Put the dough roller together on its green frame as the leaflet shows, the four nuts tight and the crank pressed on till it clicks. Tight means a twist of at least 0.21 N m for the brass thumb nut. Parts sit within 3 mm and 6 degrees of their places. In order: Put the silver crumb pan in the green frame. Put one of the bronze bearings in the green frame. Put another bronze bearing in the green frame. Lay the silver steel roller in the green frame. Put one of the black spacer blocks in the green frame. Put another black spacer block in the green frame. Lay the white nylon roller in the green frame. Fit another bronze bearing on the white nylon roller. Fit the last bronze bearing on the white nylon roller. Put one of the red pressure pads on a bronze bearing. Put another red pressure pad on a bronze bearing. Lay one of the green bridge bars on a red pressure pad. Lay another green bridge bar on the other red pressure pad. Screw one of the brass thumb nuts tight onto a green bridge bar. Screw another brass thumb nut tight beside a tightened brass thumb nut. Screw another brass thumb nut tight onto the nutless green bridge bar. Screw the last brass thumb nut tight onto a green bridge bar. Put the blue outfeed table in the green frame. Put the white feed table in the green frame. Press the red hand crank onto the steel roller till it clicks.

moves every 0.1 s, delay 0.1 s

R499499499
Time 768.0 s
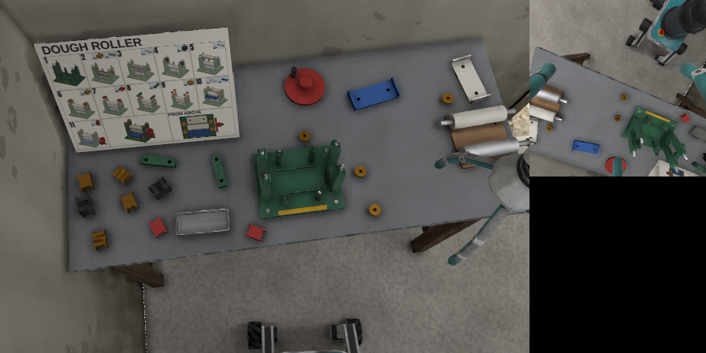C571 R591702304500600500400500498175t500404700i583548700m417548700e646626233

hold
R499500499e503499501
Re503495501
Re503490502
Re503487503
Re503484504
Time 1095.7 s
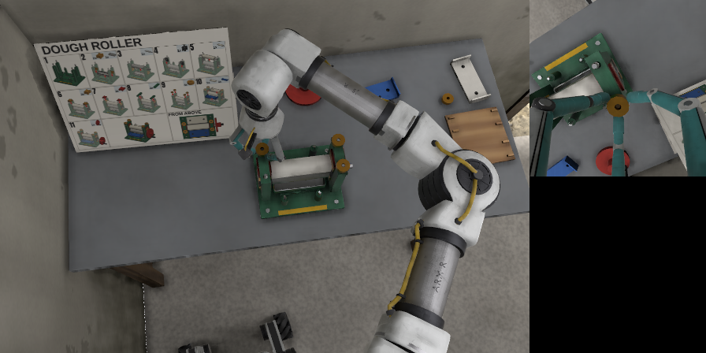C571 R500750351500600500451500587027t500482700i517510700m483512700e578687308

R499499498501573500500t500515494i481490492m519486491
R500499498501575500500t500517493i480489491m523484490
R500498498501576500500t500517494i479489491m521483490
R500498499500576500500t500518494i477487490m522481490e502501499
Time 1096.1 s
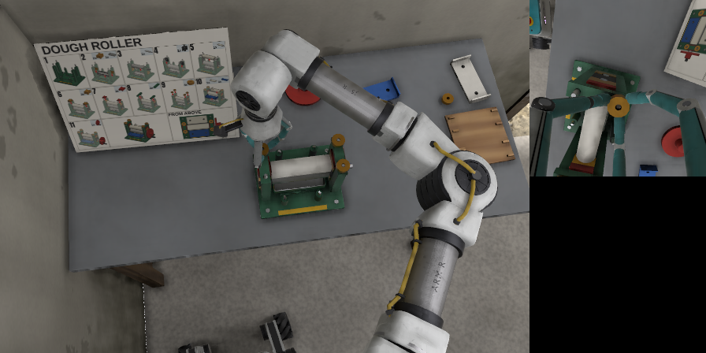C571 R500750351500600500536500593023t500484698i516509699m485512699e578688308

R500498499500576500500t500520493i474486489m524480489
R500498499500576500500m524480489
R500498498501576500500m523480489
R500498498501576500500t500520493i475487489m522480489
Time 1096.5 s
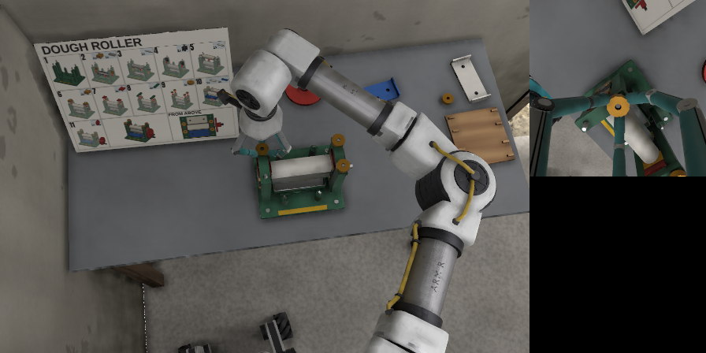C571 R500750351500600500595500530023t500483698i516509699m486511699e578689308

R500498498501576500500
R500498498500576500500
R500497498500576500500
R500497498500576500500
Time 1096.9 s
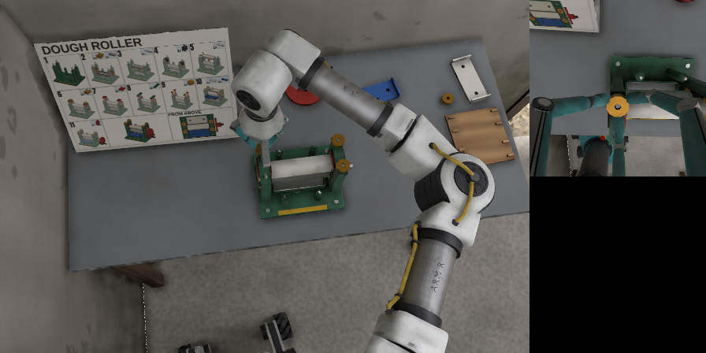C571 R501750351500600500583500444023t500483698i515509698m485510699e578690308

R500497498500576500500i475487489m523480488
R499498497501576500500e502500499
R499498497501576500500
R499498497500576500500
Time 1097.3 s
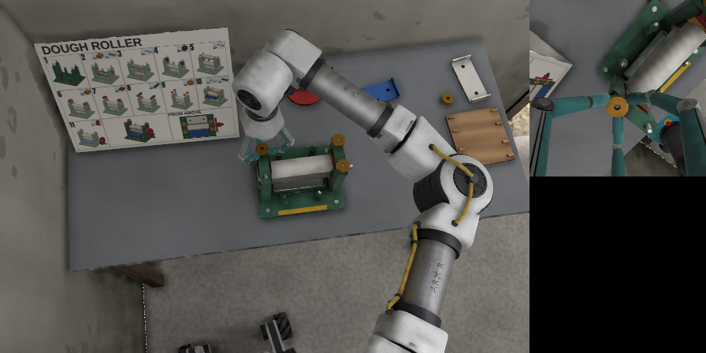C571 R501751350500600501508501400023t500482699i514509698m484509699e578691308

R499498498500576500500t500522492m525480488
R499498498500576500500
R499498498500576500500
R499498498500576500500
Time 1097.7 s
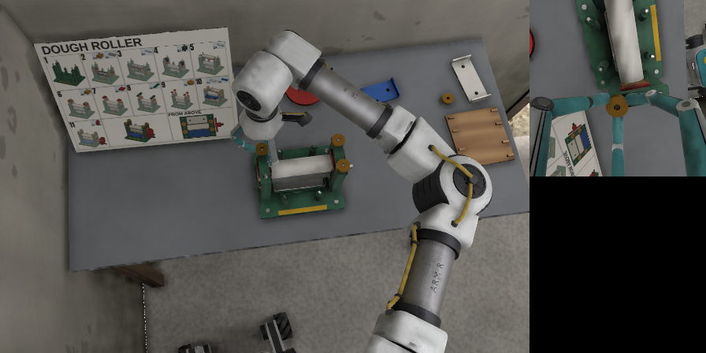C571 R500751350500600500427500432022t500482698i514509698m484509699e577692308

R500498499500576500500
R500498499500576500500i476485489
R500498499500572500500
R500498498500551500500
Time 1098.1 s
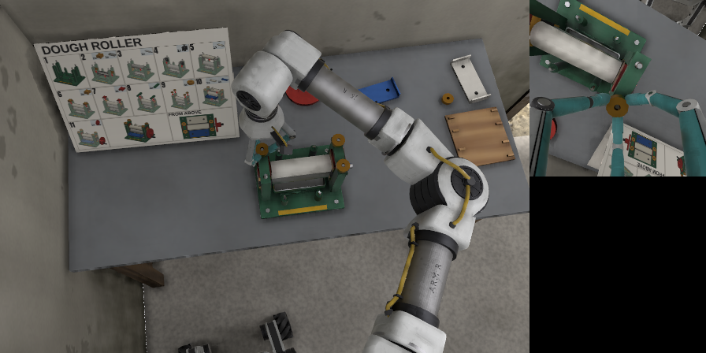C571 R500751350500600500401500514022t500483698i514509698m484509699e577694308

R500498498500527500500
hold
Ri477484489
hold
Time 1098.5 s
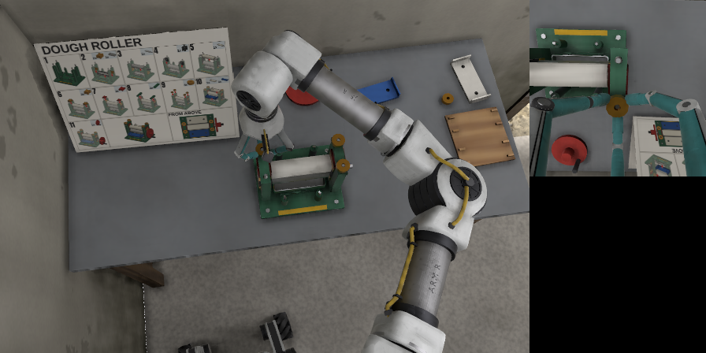C571 R500751350500600500407500537023t500483698i514509698m484509699e577695308

hold
Rt500511497i488492496m513489495
R501497498500495500500t500501500i499500500m500500501
R501497499500474499500t500499500i501501500m499500500
R500498499500450499500t500498500i501500500m499500500
R499499499500433500500t500497500i502499499m499500499
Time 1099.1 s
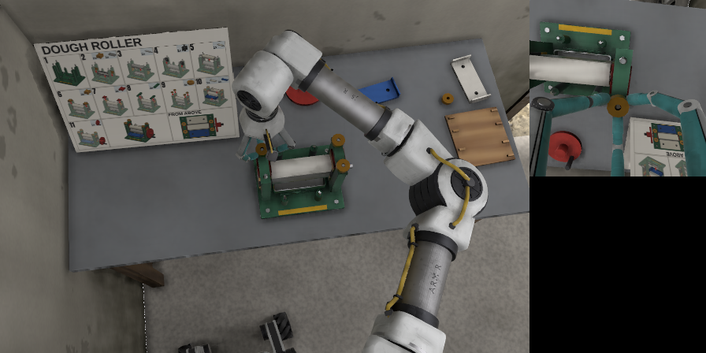C571 R500750350500600500401500513027t500481699i516512699m482510700e577694308

R498499499500426500500t500497500i501499499m499502499
R498499499500425500500t500497500i502501500m498502500
R498498498500424500500m498502500
R499498498500424500500i502501500
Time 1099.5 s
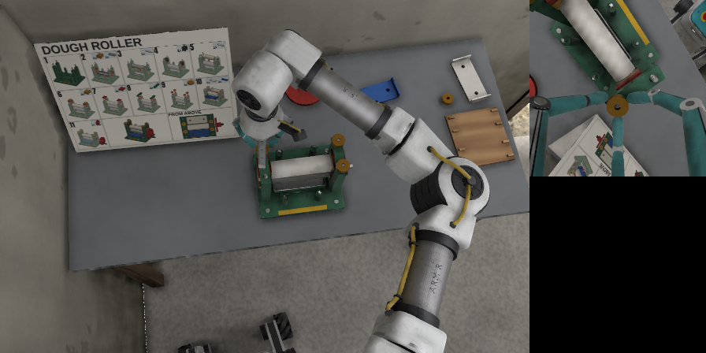C571 R500750350500600500427500432032t500477699i518511699m480512699e577693308

R499498499500424500500t500499500i503501500
R500499499500424500500t500498500m499500500
R500499499500424500500t500498501i502501501
R500498498500424500500
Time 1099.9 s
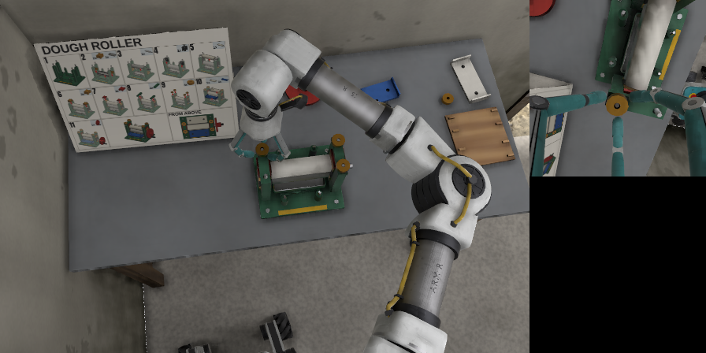C571 R500750350500600500508500400037t500475699i521513699m478512699e577692308

R500497498500424500500e504493499
R499498498500424500500i501500500
R499499499500424500500
R499499500500425500500
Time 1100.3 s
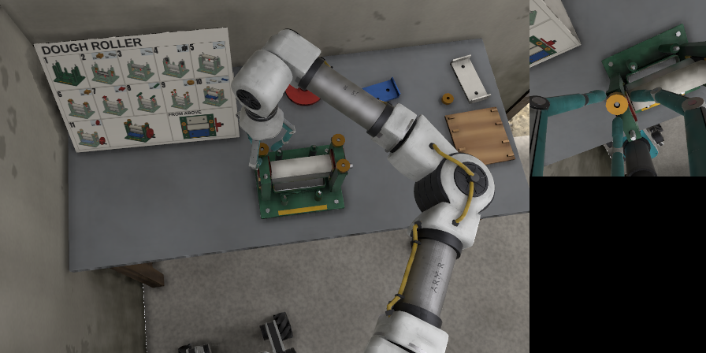C571 R501750350500600500583500445038t500475700i522513699m478512699e577690308

R500499499500425500500
R500498499500424500500
R500498498500424500500
R500499499500424500500
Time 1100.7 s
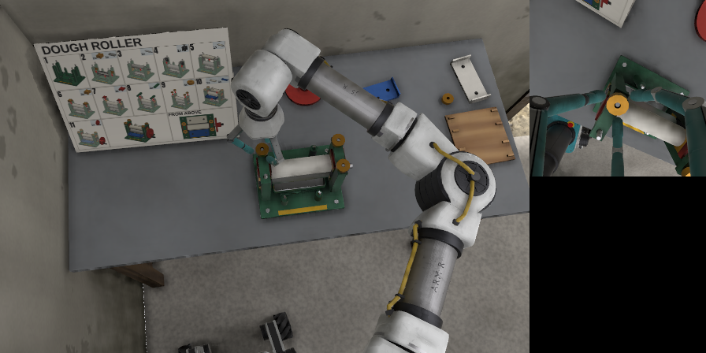C571 R501750351500600500595500531038t500475700i522513699m478512699e578689308

R500499499500424500500
R499499499500424500500
R499499498500424500500
R499499498500424500500
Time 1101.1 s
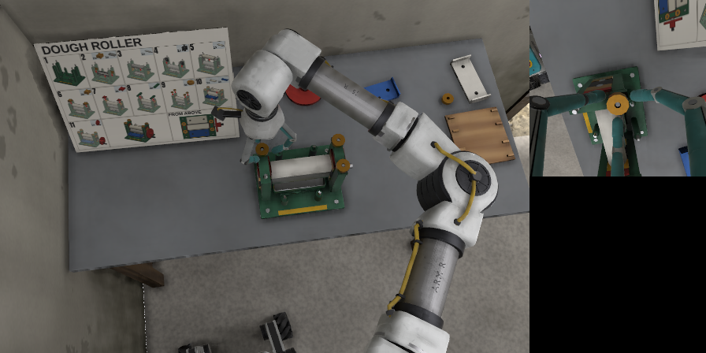C571 R501750351500600500535500594038t500475700i522513699m478512699e578688308

R500498498500424500500
R499498499500424500500
R499498499500428500500
R499498499500449499500
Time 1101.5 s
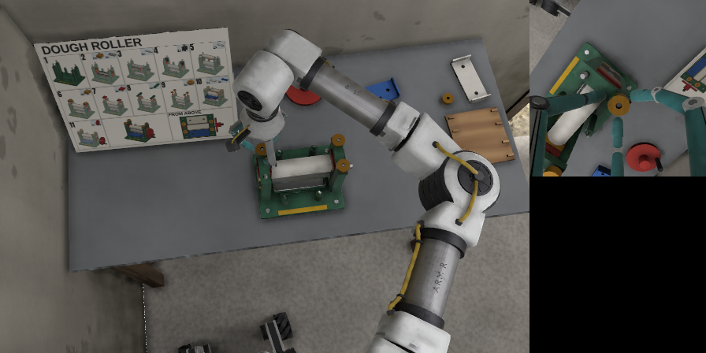C571 R500750351500600500441500581038t500475700i522513699m478512699e578687308

hold
hold
R499499498500498500500
hold
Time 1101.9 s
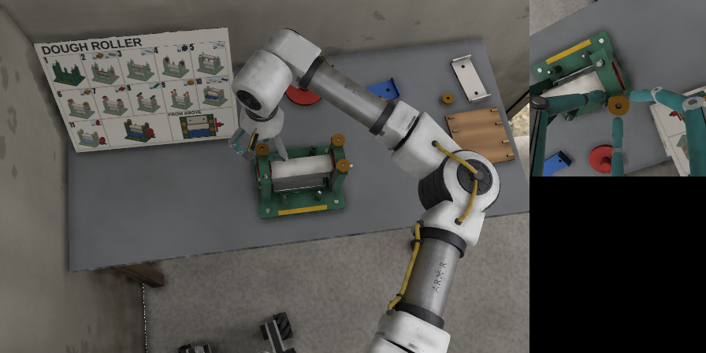C571 R500750351500600500431500572038t500475700i522513699m478512699e578687308

hold
R499499499500501500500t500506500i496498500m504498500
hold
R499499499500502500500t500506500i496498500m504498500
R499499499500506500500t500503500i496498500m504498500
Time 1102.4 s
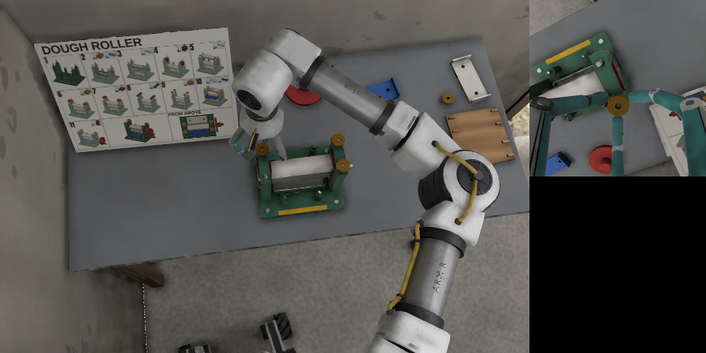C571 R500750351500600500431500573029t500480700i518511699m482510699e578687308

R499499499500526500500t500501499i500499500m501500500e500499500
R499499499500549500500t500507498i493495498m507496498
R499499499500566500500t500514495i484492494m515491494
R499499499500573500500t500519494i476489491m522486491
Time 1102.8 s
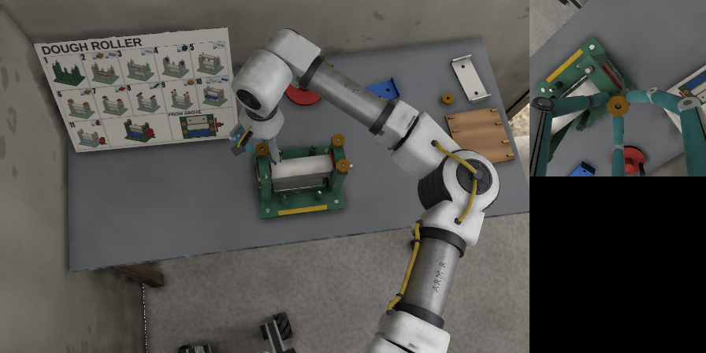C571 R500750351500600500471500596024t500483699i517508699m484510699e578687308

R500499499501576500500i477490491m520486491
R500499499501576500500t500518493i475490490m522484490
R500499499501576500500t500518494
R500499499500576500500t500517494i476491491m521484491
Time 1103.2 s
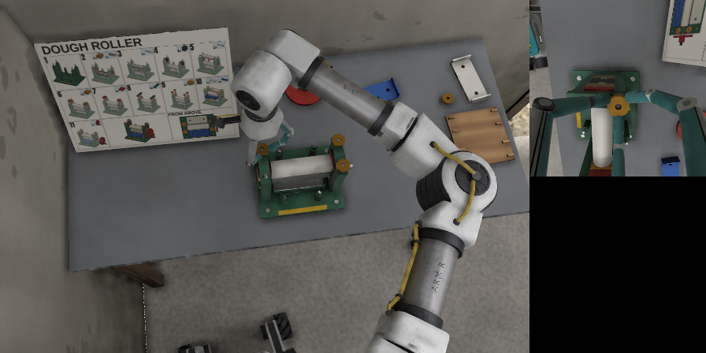C571 R500750351500600500556500583023t500484698i517508699m485510699e578688308

R500499499500576500500t500518494i475491491m522484490e502501499
R500499498500576500500
R500499498500576500500
R500499497500576500500
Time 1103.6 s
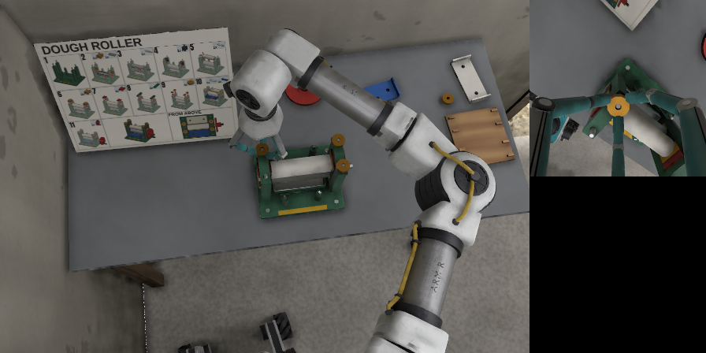C571 R500750351500600500600500507023t500484698i516508699m484510699e578689308

R500499497500576500500
R500499497500576500500t500517494i475492490m522483490
R500499497500576500500
R500499496500576500500
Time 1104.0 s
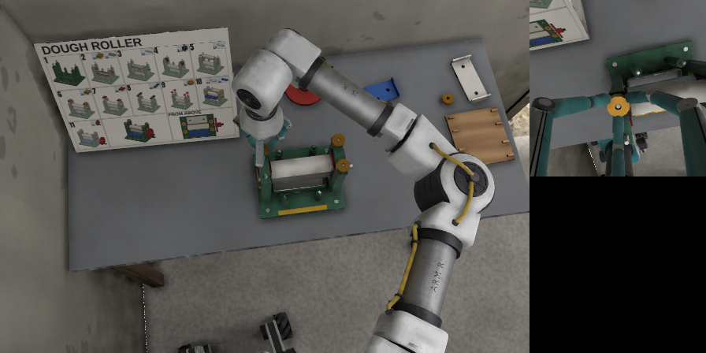C571 R501750351500600500568500426023t500483698i516509698m484509699e578690308

R500499497500576500500t500518493i475492490m524484489
R499499497500576500500t500520493i474491490m525484488
R499499497500576500500m527484488
R498499497500576500500t500522493i472489489m529483487
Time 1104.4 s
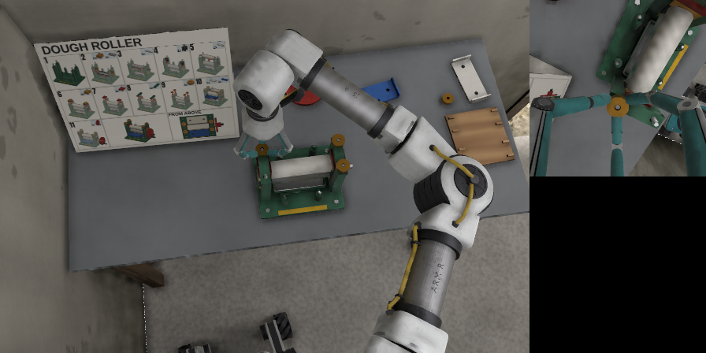C571 R501751351500600500484500401023t500484698i514509698m483509699e578692308

R498499498500576500500t500522492i472488488m530482486e499502500
R498499498500576500500
R498499498500576500500t500521493i473488489m528483487
R498499498500576500500
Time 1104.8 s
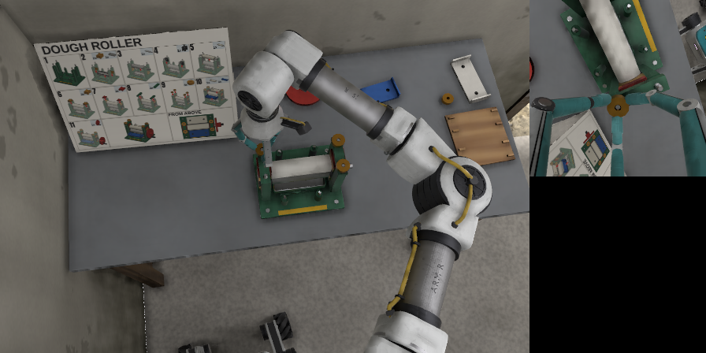C571 R501751350500600500413500451022t500484698i515509698m483509699e577693308

R498499498500576500500
R498499499500572500500
R498499499500551500500
hold
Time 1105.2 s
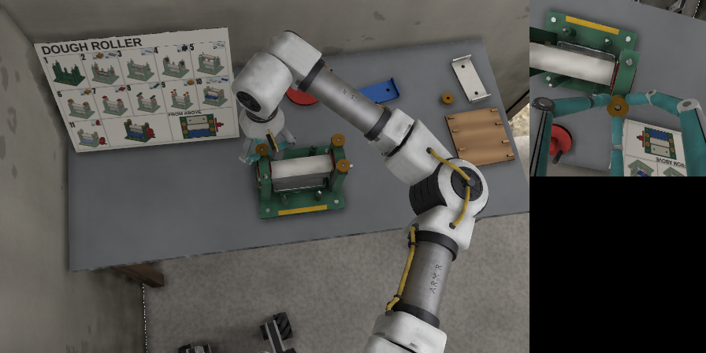C571 R500751350500600500405500531022t500484698i515509698m483509699e576695308

R499499499500509500500t500520493i474489489m528484487
hold
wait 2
R499498499t500510497i486494496m515492495
R499498499500495500500t500499500i500500501m500500501
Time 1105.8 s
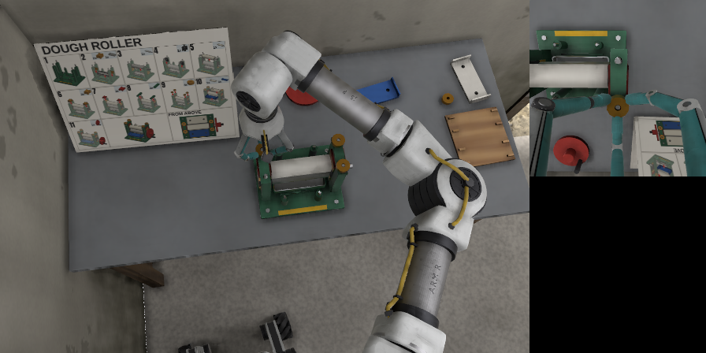C571 R500751350500600500408500538023t500484698i515509698m483509699e576695308

R499498499500474500500i501500500m499500500
R500498499500450500500t500499500i501501500m499501500
R500499500500433500500t500499499i502501499m499502499
R499499500500427500500t500498500m499502500
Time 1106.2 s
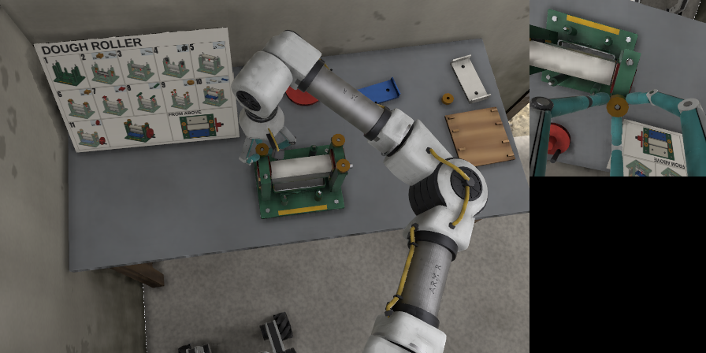C571 R500750350500600500402500482028t500481698i517511698m480510699e577694308

R498499499500425500500t500497500i503501500m498502500
R498499498500424500500t500498500i502501500m499501500
R499499498500424500500
R499499499500424500500
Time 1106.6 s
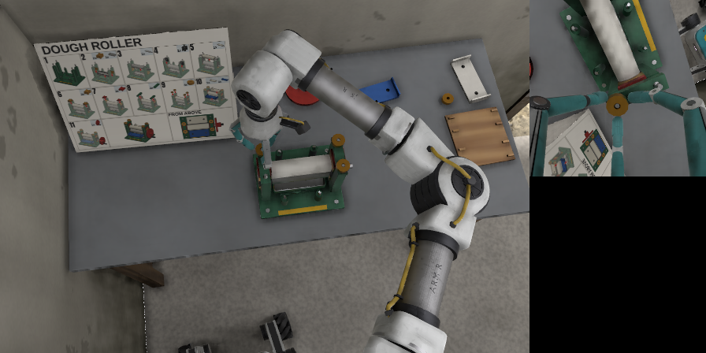C571 R500751350500600500443500418033t500478698i519512698m479512699e577693308

R499499499500424499500t500498501i501500501m499500500
R499499499500424499500t500497501i502500501m499501500
R499499498500424500500t500497501
R500498499500424500500i501501500
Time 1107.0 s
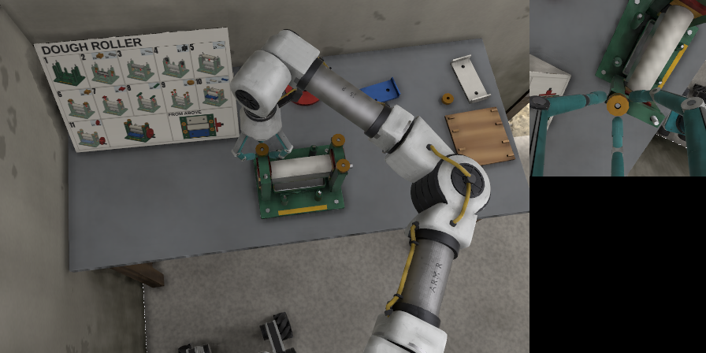C571 R500751350501600500529500404036t500476699i521512699m479512699e577691308

R500499499500424500500i501501500e504494499
R500499499500424500500
R500499499500424500500
R500498499500424500500
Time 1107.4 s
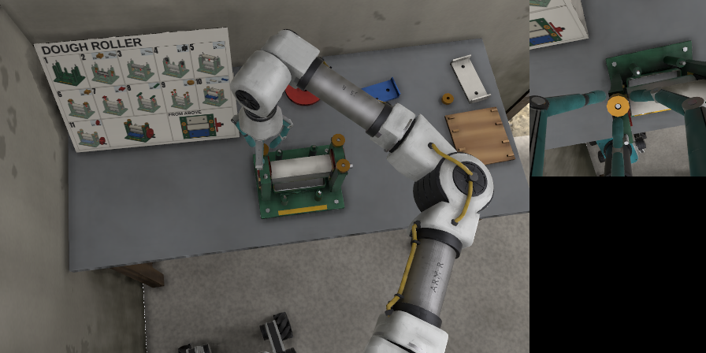C571 R500751351501600500593500464037t500475699i522513699m478513699e577690308

R500498498500424500500
R500498498500424500500
R500499498500425500500
R500499499500425500500
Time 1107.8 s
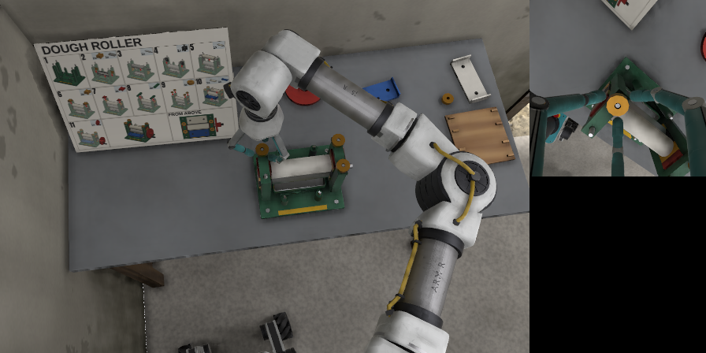C571 R501750351500600501586500550037t500475699i522513699m478513699e578688308

R499499499500424500500
R499498499500424500500
R499498499500424500500
R499498499500428499500
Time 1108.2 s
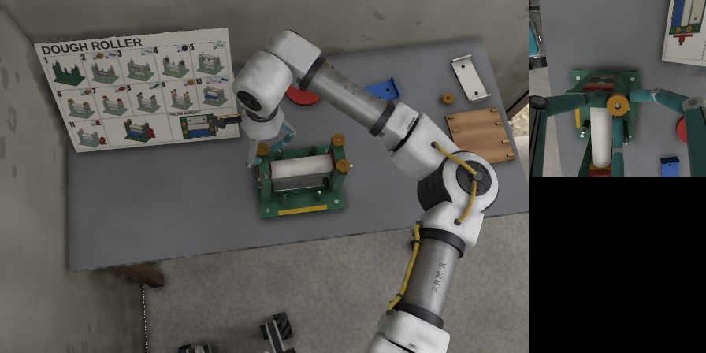C571 R501751351500600500515500599037t500475699i522513699m478513699e578688308

R499499499500449499500
R499499499500473499500
hold
hold
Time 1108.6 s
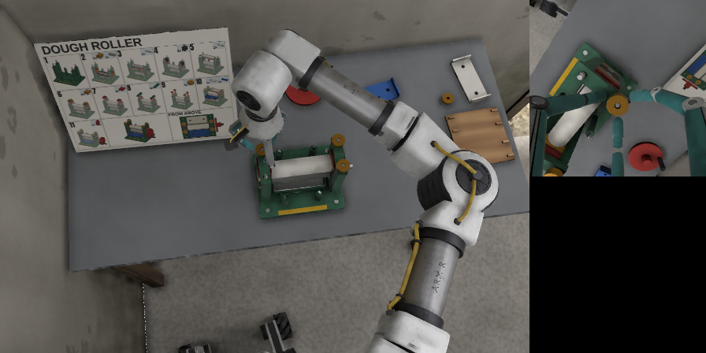C571 R500751351500600500470500595037t500475699i522513699m478513699e578687308

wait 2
R499498498t500504500i497498500m503498500
R499498498500501500500
R499499498500502500500t500504500i497498500m503498500
R499499498500506500500t500504500i497498500m503498500
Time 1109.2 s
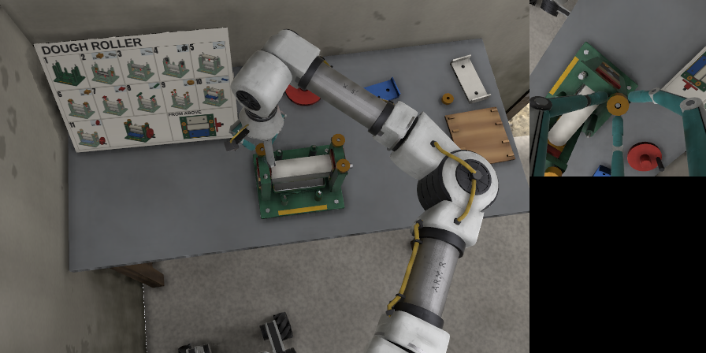C571 R500750351500600500471500596030t500479699i519511699m481511699e578687308

R499499498500526500500t500504500i497498500m503498500
R499499498500549500500i497498500m503498500e502500499
R499499498500567501500t500505498i493496498m507496498
R499499499500573501500t500517494i478488491m522487491
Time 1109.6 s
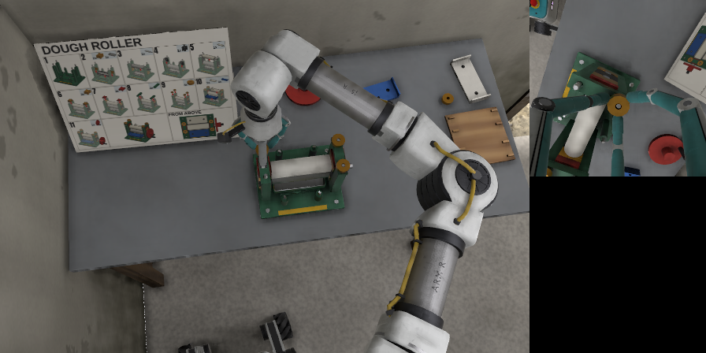C571 R500751351500600500516500599026t500482699i517509699m483510699e578687308

R499499499501575500500t500528488i465482483m534480483
R499499499500576500500t500526490i467482484m531481485
R499499499501576500500t500524491i468483485m530483486
R499498500500576500500
